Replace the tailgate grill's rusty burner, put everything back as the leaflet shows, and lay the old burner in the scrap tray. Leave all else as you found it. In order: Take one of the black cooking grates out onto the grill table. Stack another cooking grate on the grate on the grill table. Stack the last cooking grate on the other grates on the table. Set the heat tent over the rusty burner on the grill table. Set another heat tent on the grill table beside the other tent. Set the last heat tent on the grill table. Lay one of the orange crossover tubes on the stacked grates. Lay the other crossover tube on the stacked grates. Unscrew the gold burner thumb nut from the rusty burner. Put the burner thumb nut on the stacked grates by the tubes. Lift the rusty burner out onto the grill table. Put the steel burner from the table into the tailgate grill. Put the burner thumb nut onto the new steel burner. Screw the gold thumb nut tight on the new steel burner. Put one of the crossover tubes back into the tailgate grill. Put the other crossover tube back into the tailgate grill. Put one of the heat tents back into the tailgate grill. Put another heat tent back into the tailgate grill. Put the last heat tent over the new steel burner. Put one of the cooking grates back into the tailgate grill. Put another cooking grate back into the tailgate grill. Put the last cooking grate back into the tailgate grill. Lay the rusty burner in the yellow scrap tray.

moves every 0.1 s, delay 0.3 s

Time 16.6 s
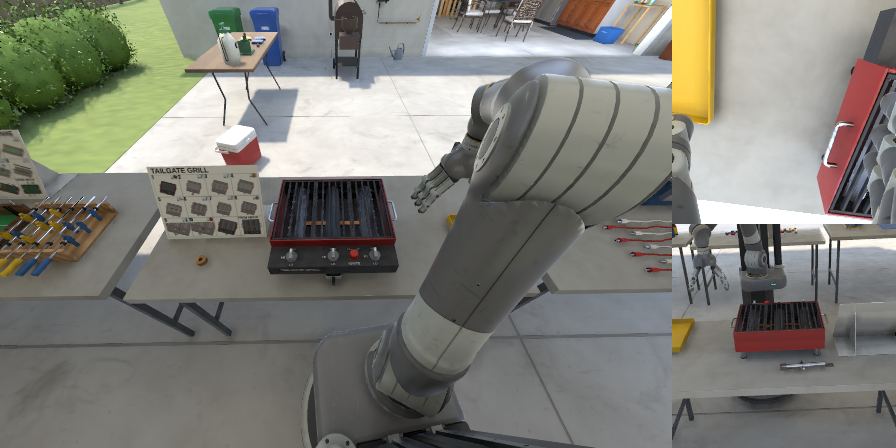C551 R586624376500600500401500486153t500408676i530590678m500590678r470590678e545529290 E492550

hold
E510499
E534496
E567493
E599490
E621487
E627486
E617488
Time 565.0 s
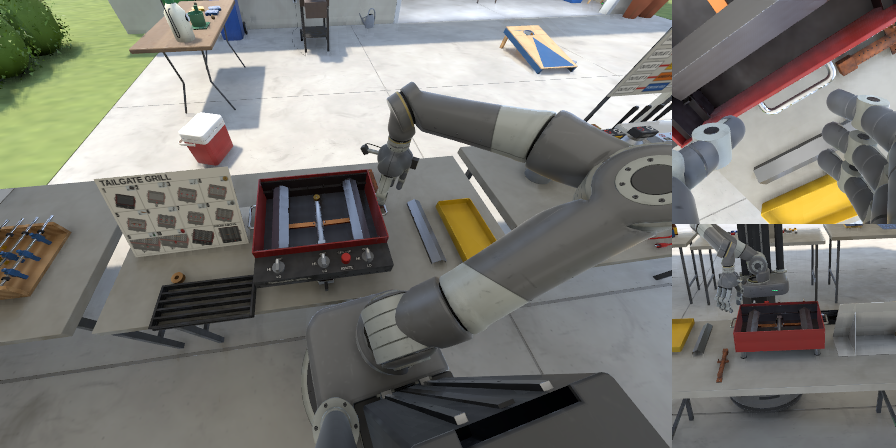C556 R544639378501600501540499591068t500453676i530544678m500545678r470544678e598557296 E485555

R519498500499483500500
R519498499499484500500e506504493
R519498499499483500500
R517500499499483500500
R515504500500483500500
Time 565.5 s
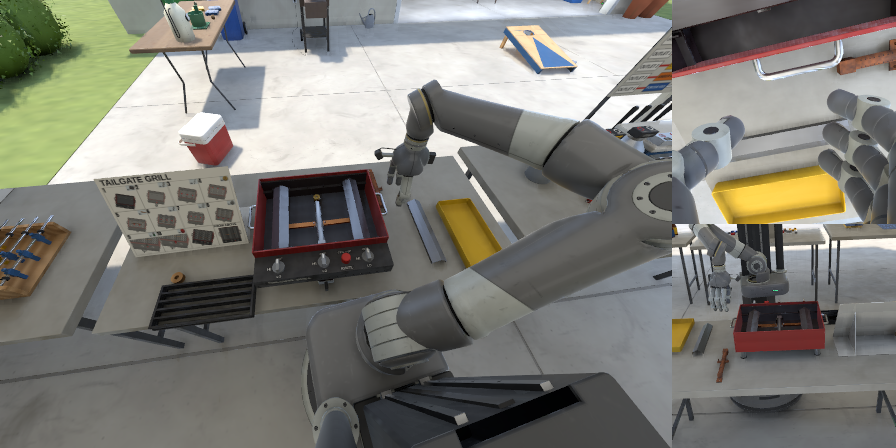C556 R555639378500600500508500600069t500453676i530545678m500545678r470545678e601559291 E485555

R514507500500482500500
R514508499500482500500e506506497
R514507499500483499500
R513507498500483499500
R513508498500482500500e506507495
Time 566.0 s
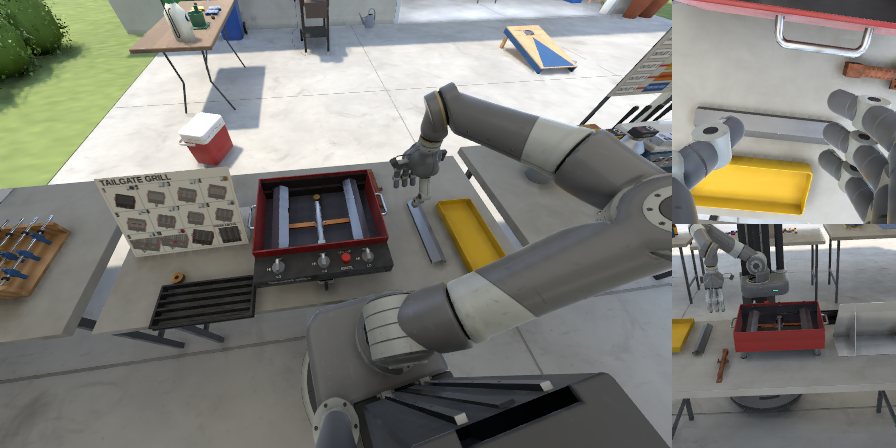C556 R564641378499600500474500597069t500453676i530545678m500545678r470545678e604561288 E485555

R513508498500482500500
R513508499500482500500
R512507499500482500500
R513507499500483500500e505506496
R515507499500483499500
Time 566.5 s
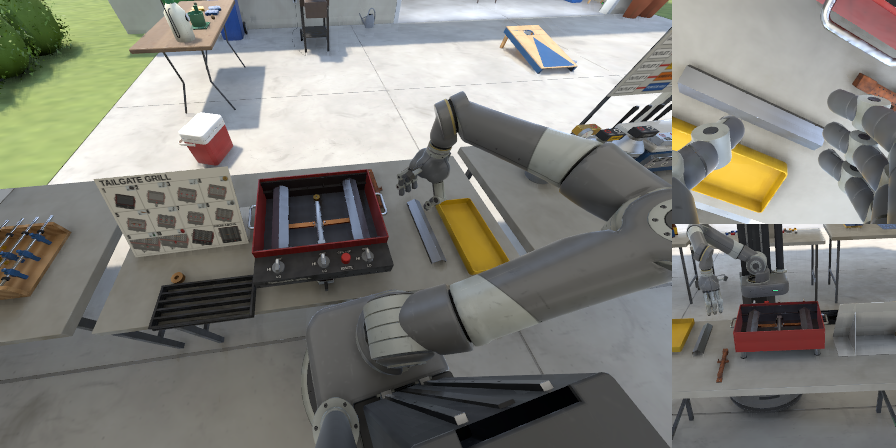C556 R571645377500600500442500582069t500453676i530545678m500545678r470545678e606564286 E485555

R515507499500482499500
R513506499500482500500
R513507499500483500500e506506496
R514507499500483500500
R514508499500482500500
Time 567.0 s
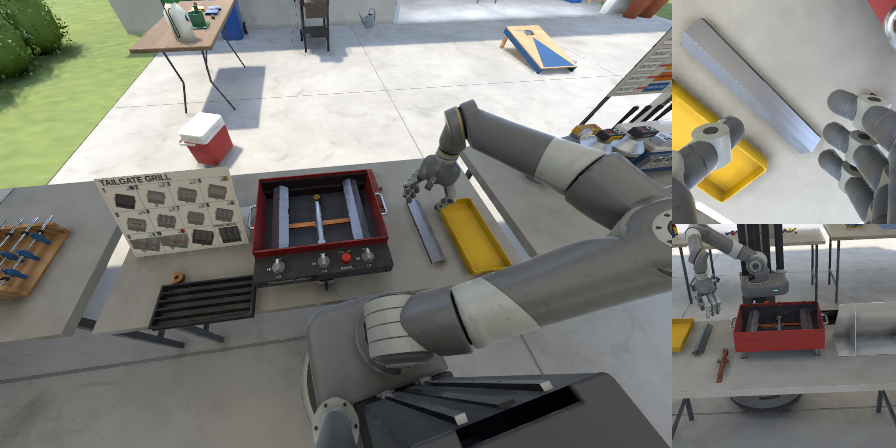C556 R579649376500600499418500557069t500453676i530545678m500545678r470545678e608566283 E485555

R513507499500482500500
R513506500500483500500
R514507499501483499500e504506496
R511513499501484499500
R506524500500486500500
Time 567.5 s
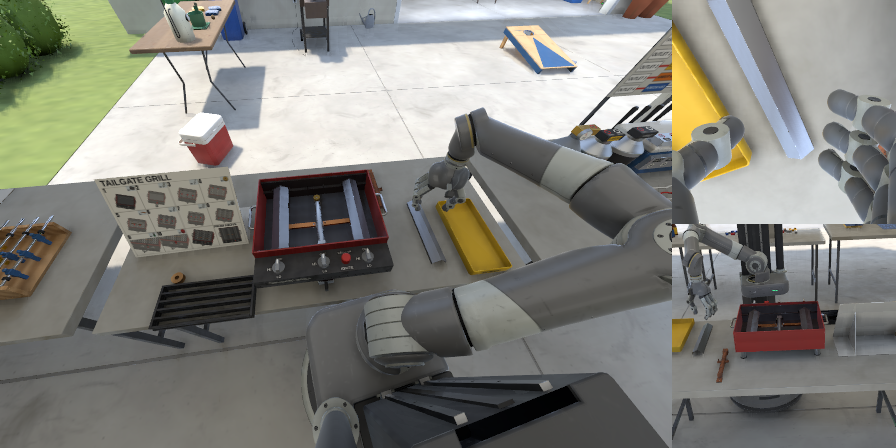C556 R586654376500600499403500526069t500453676i530545678m500545678r470545678e611569282 E485555

R503531500500488500500
R504533499500489500500e508518503
R505533498500489500500
R503533499500489500500
R502526500501491499500
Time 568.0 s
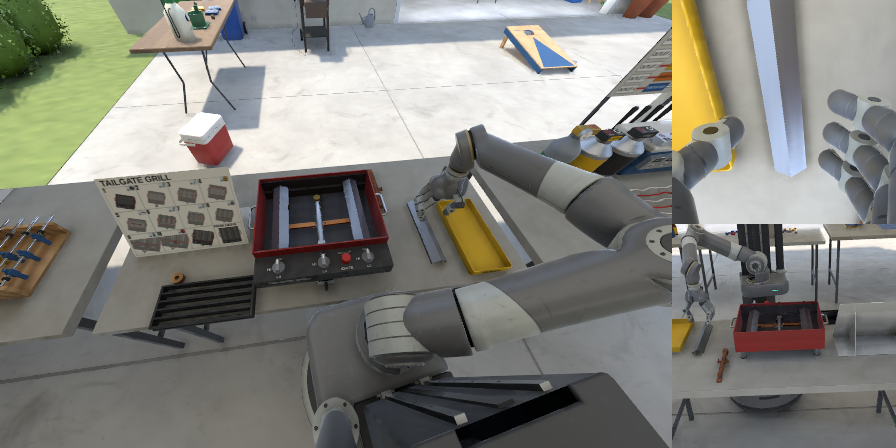C556 R590667376500600500400500499069t500453676i530545678m500545678r470545678e614576282 E485555

Re504508500
R500502499
hold
hold
R500508500
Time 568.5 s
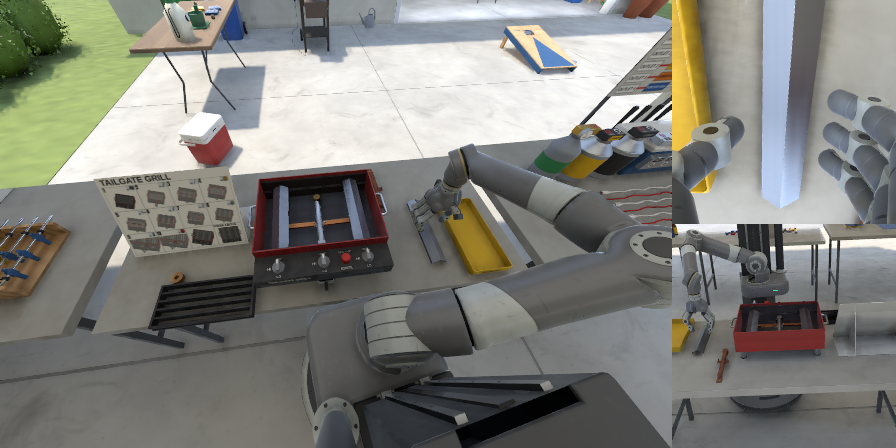C556 R591677376500600500401500487069t500453676i530545678m500545678r470545678e617581283 E485555

R499516501500500501500
R498520501
R498519500t500501500m500499500r500499500
R498516499500501500500e504511504
R499512500
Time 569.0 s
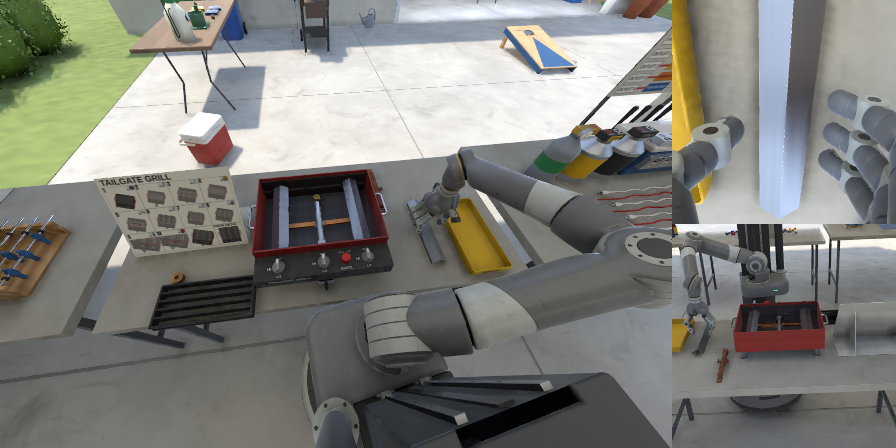C556 R591683376500600500401500487069t500453676i530545678m500545678r470545678e618584285 E485555

R501509500500500500500t500504500i500498500m500498500r500498500
R500506500t500501500i500499500m500499500r500499500
R500503500t500504500i500498500m500498500r500498500
Rt500499500i500499500m500499500r500499500
Rt500504500i500496500m500496500r500496500
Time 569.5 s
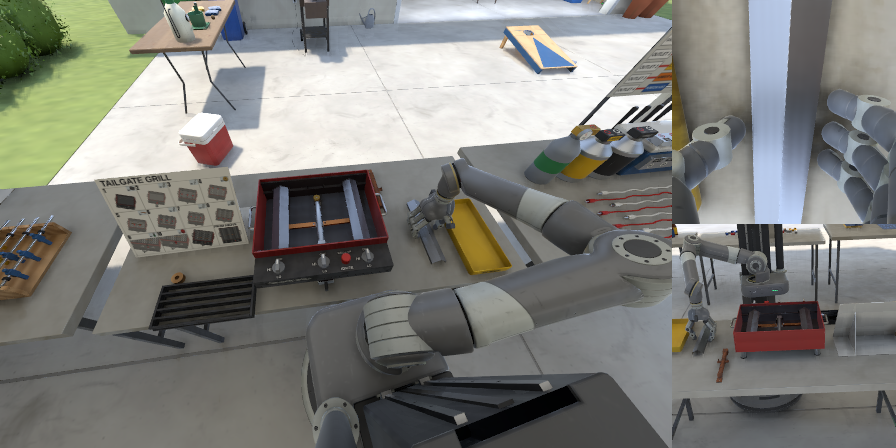C556 R591690376499600500401499488066t500455676i530544678m500544678r470544678e619589286 E485555

Rt500512500i500488500m500488500r500488500
Rm500488500r500488500
Rt500502500i500499500m500499500r500499500
Rt500505498i500500499m500499499r500499499
Rt500511497i500497499m500497499r500497499
Rt500514497i500494499m500494499r500494499
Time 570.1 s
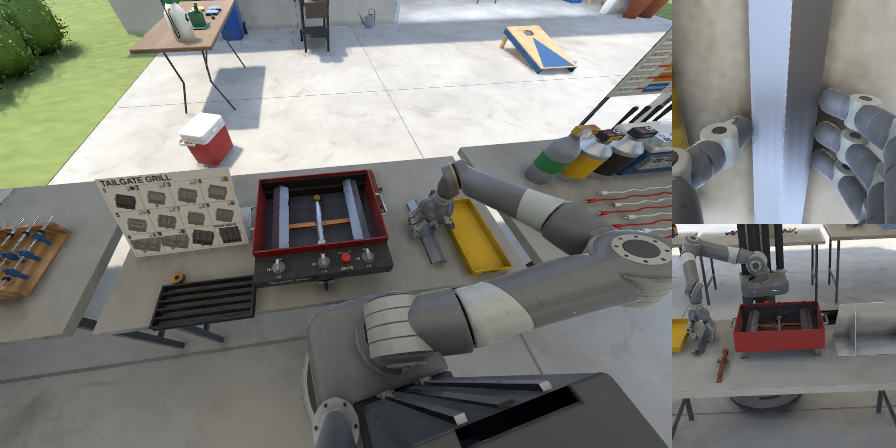C556 R591690376499600500401499488052t500461676i530536678m500536678r470536679e619589286 E485555

Rt500512497
Rt500514497i500492499m500491499r500491499
Ri500491499
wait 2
R500499500
R500497500
R500495500
R500492500
R500487500
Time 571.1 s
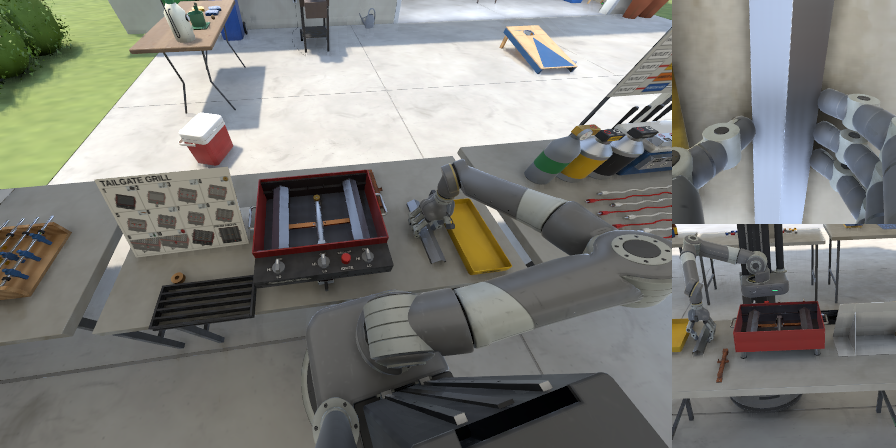C556 R590690375499600500401499488051t500462676i530536678m500536678r470536678e619588286 E485555

R499483499
R499482500e497493496
R499481501
R496474501
R492466501e493482498
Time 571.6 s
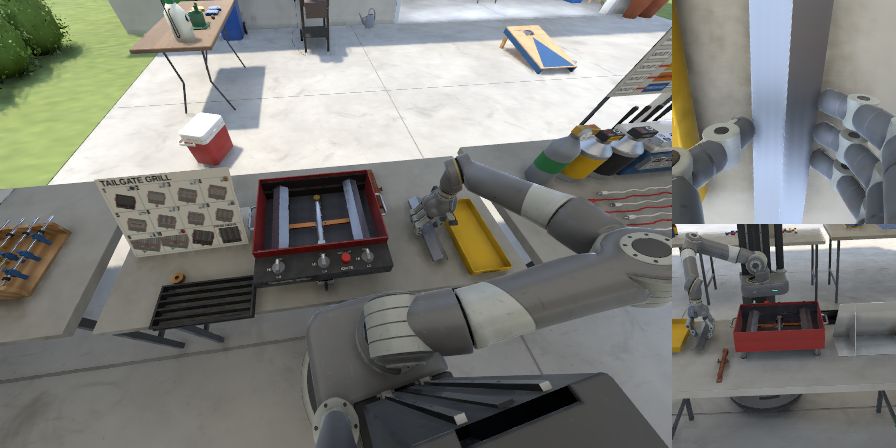C556 R590682375500600500401500488051t500462676i530536678m500536678r470536678e618584284 E485555

R490464501
R490464502
R490463502e491482499
R488464501500500499500
R480471501
